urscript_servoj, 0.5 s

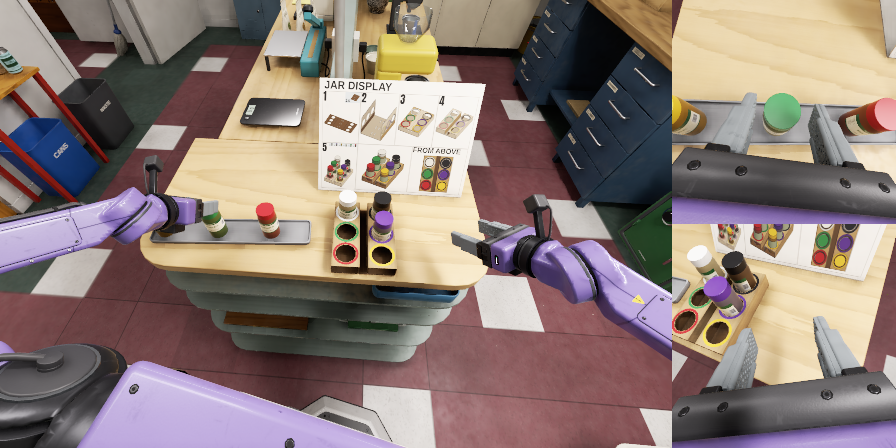R joints 65 72 100 124 48 36 14, 530 -157 153, 61 53 -59, 65 -76 0, 60. L joints 47 108 109 131 31 39 53, 461 440 132, 70 8 -71, 12 -99 0, 57. Torso joints 833. Base. Camera 120 20 660, 57 16 -81, 27 -96 0
servoj([1.1342, 1.2530, 1.7479, 2.1669, 0.8425, 0.6264, 0.2393]) # right
rq_move(91) # right
servoj([0.8276, 1.8909, 1.9085, 2.2867, 0.5483, 0.6778, 0.9305]) # left
rq_move(102) # left
set_torso([0.833])
set_base([0.000, 0.000, 0.0000])

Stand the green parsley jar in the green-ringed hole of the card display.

servoj([1.1337, 1.2550, 1.7479, 2.1683, 0.8430, 0.6251, 0.2395]) # right
servoj([0.8332, 1.7745, 1.8119, 2.1954, 0.3880, 0.6618, 1.0306]) # left
set_base([0.000, 0.000, -0.0003])
